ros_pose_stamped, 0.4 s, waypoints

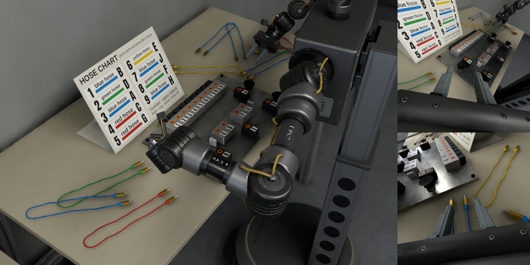R 396 -335 60, 35 79 -50, 91 -41 0, 40. L 385 436 250, 30 -81 -50, -94 -34 0, 40. Base. Camera -110 1389 1232, 30 -68 -67, -91 -41 1
right_pose: {position: {x: 0.3956, y: -0.3355, z: 0.0600}, orientation: {x: -0.725, y: -0.472, z: -0.420, w: 0.273}}
right_gripper: {position: 0.0402}
left_pose: {position: {x: 0.3850, y: 0.4356, z: 0.2499}, orientation: {x: 0.708, y: -0.498, z: 0.410, w: 0.286}}
left_gripper: {position: 0.0405}
base: {forward: 0.0000, left: 0.0000, turn_left: 0.000}

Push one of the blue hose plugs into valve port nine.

right_pose: {position: {x: 0.4032, y: -0.3187, z: 0.0390}, orientation: {x: -0.726, y: -0.471, z: -0.420, w: 0.273}}
right_gripper: {position: 0.0250}
left_pose: {position: {x: 0.3852, y: 0.4356, z: 0.2498}, orientation: {x: 0.708, y: -0.498, z: 0.410, w: 0.286}}
